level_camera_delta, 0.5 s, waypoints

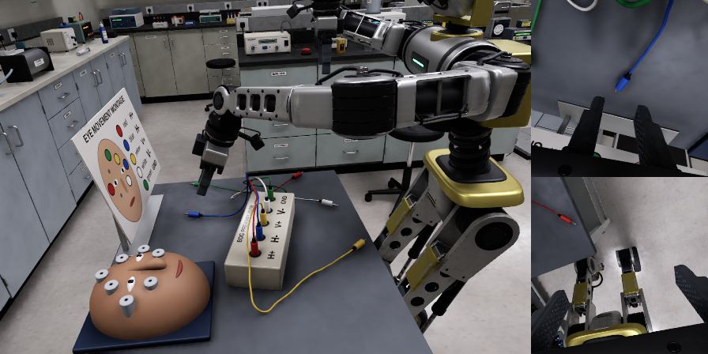R 147 210 1003, 0 100 0, 6 0 100, 110. L -159 399 714, -40 91 7, 4 9 -100, 32. Base. Camera 487, -2 48 88, 100 5 0

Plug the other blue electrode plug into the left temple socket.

R500500500500500500500 L474573503490499502500 B500500500
